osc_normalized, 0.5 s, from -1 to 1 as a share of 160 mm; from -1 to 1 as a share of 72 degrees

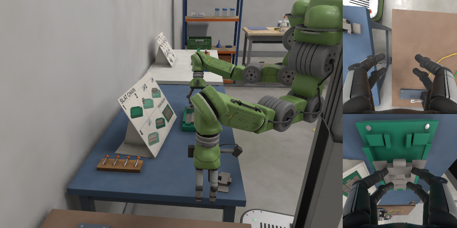R 532 -198 81, -7 41 -91, -98 -17 0, 48, tips 18 -32 147, 18 32 147, -18 22 145, -18 -23 145. L 360 561 165, 0 0 -100, -20 98 0, 64, tips 18 40 146, 18 -40 147, -18 -40 146, -18 40 147. Base. Camera 278 1146 672, 26 -87 -43, -96 -28 -2

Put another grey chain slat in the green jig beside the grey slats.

[0.004, -0.012, -0.008, -0.002, -0.003, 0.006, 0.48, 0.000, 0.011, -0.002, 0.000, -0.013, -0.008, 0.000, -0.018, -0.004, 0.000, 0.012, -0.002, -0.002, 0.002, 0.000, 0.000, 0.000, 0.000, -0.01, 0.000, 0.000, 0.000, 0.000, 0.000, 0.000, 0.000, 0.000, 0.000, 0.000, 0.000, 0.000, 0.000, 0.000, 0.000]
